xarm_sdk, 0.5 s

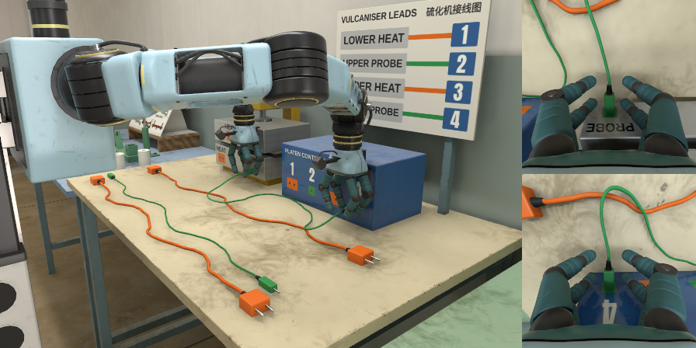R 542 -280 54, 0 0 -100, 1 100 0, 34, tips 19 -25 131, 19 25 131, -19 25 131, -19 -26 131. L 543 112 56, 0 0 -100, 2 100 0, 34, tips 19 25 131, 19 -25 131, -19 -26 131, -19 25 131. Base. Camera -109 -878 375, 56 78 -27, 81 -59 -1
right.set_servo_cartesian([541.6, -280.4, 53.5, -180.0, -0.1, 179.4])
right.set_gripper_position(257)
right.move_thumb(18.7, -24.8, 131.3)
right.move_index(18.6, 25.1, 130.8)
right.move_middle(-18.6, 25.2, 131.0)
right.move_ring(-18.6, -25.7, 131.1)
left.set_servo_cartesian([543.5, 112.4, 55.8, 179.8, 0.1, 178.6])
left.set_gripper_position(258)
left.move_thumb(18.7, 25.3, 130.9)
left.move_index(18.6, -24.8, 130.7)
left.move_middle(-18.6, -25.6, 130.7)
left.move_ring(-18.6, 25.1, 130.7)
base.move(0.0, 0.0, 0.0)

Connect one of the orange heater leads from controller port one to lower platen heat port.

right.set_servo_cartesian([540.2, -280.7, 59.6, -180.0, -0.2, 179.4])
right.set_gripper_position(297)
right.move_thumb(18.7, -28.8, 131.3)
right.move_index(18.6, 28.1, 130.8)
right.move_middle(-18.6, 28.0, 131.0)
right.move_ring(-18.6, -28.7, 131.1)
left.set_servo_cartesian([541.3, 113.3, 62.6, 179.8, 0.1, 178.6])
left.set_gripper_position(297)
left.move_thumb(18.7, 28.3, 130.9)
left.move_index(18.6, -28.8, 130.7)
left.move_middle(-18.6, -28.6, 130.7)
left.move_ring(-18.6, 28.0, 130.7)
base.move(0.1, 0.0, 0.0)
